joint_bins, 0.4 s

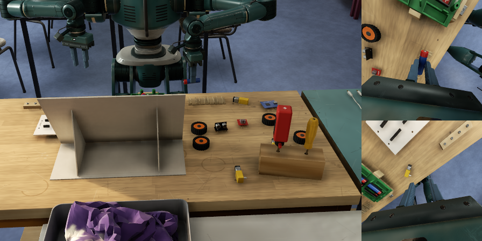R joints 96 69 -86 134 -81 96 -90, 321 -251 172, 0 0 -100, -42 -91 0, 35. L joints 97 50 -99 124 -88 84 -6, 365 171 119, 0 0 -100, -98 -18 0, 17. Torso joints 407. Base. Camera 1807 39 844, -84 5 -54, 6 100 0

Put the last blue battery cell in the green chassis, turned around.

128 128 128 128 128 128 128 82 126 110 131 121 129 129 91 31 128 128 128 128
